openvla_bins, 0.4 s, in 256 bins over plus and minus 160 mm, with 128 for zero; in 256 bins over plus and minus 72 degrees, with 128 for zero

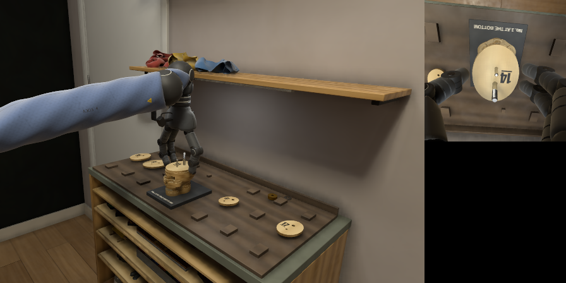R -97 64 925, -3 95 30, -72 -22 65, 81, tips 0 -53 176, 15 51 178, -15 51 178. Base. Camera 441, 4 -96 -28

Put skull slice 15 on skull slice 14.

129 103 120 128 128 128 137 128 128 128 128 128 128 128 128 128 128 128 128
